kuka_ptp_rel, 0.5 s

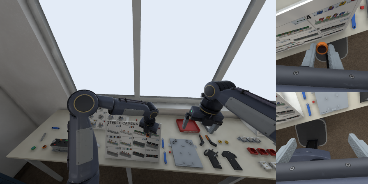R joints -14 8 5 91 -20 88 20, 399 -195 429, 0 0 -100, 0 -100 0, 110. L joints -6 37 31 101 -39 65 41, 422 43 253, 0 0 -100, -26 -96 0, 24. Torso joints 596. Base. Camera 58 24 830, 81 20 -55, 24 -97 0

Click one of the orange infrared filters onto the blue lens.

R: PTP_REL {A1 -0.21, A2 -0.01, A3 0.14, A4 0.05, A5 -0.06, A6 0.08, A7 0.34}
L: PTP_REL {A1 0.22, A2 -0.24, A3 0.05, A4 0.26, A5 0.06, A6 -0.15, A7 -0.13}
L: GRIP(0.0)
SET_base({forward -10.9, left 32.2, turn_left 1.10})
